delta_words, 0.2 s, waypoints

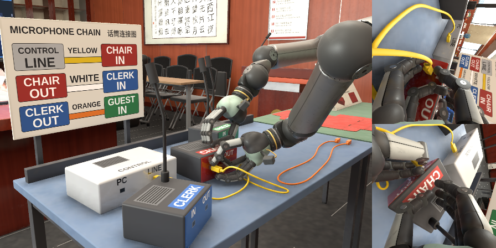R 73 258 916, -57 74 -35, -78 -63 -6, 3, tips 0 -11 144, 23 10 147, 0 10 147, -23 10 147. L 82 303 842, -92 38 -13, -37 -92 -10, 23, tips 0 8 144, 23 -26 146, 0 -33 146, -23 19 112. Base. Camera 1135, 0 22 97, 100 0 0

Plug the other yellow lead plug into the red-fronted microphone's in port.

R down 7 tipaway 0 open 13t500487504i500500500m500500500r500500500 L right 2 down 1 near 2 close 1t500499499i500500500m500500500r500500500 B500500500
